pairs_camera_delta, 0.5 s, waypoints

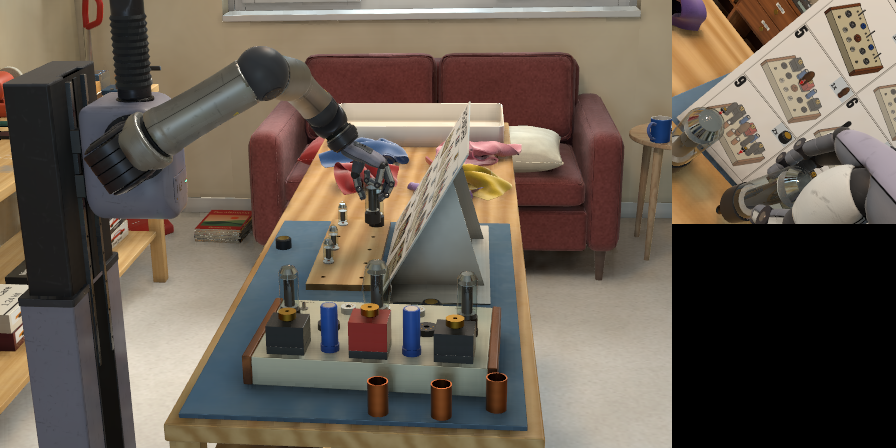R 71 -58 2103, 3 95 31, 99 1 -13, 23, tips 13 22 104, 20 57 105, 5 58 105, -8 34 49. Base. Camera 718, -3 -95 -31

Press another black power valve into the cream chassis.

position x=-7 y=-23 z=-52 rotation rx=+0.1 ry=+4.0 rz=+1.4 grip=-15 thumb thumb_x=+2 thumb_y=+19 thumb_z=-6 index index_x=-2 index_y=-10 index_z=-3 middle middle_x=+0 middle_y=-10 middle_z=-3 ring ring_x=+0 ring_y=+2 ring_z=-2 | base forward=+0 left=+0 turn_left=+0.0
